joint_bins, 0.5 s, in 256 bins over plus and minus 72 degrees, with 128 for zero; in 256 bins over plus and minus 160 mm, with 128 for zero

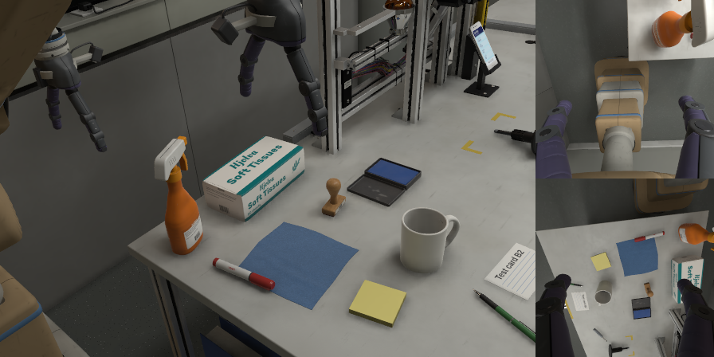R joints -25 142 28 84 -82 48 32, 376 -447 393, 3 5 -100, 15 99 6, 126, tips 0 -74 146, 0 74 147. L joints 120 -16 -94 90 -77 28 -72, 282 -36 273, 0 0 -100, 0 -100 0, 126, tips 0 75 146, 0 -74 147. Torso joints 552. Camera -85 -869 693, 59 59 -55, 66 -75 -9

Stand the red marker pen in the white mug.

158 105 89 127 133 138 137 255 128 128 128 128 128 128 128 128 128 128 128 128 128 255 128 128 128 128 128 128 128
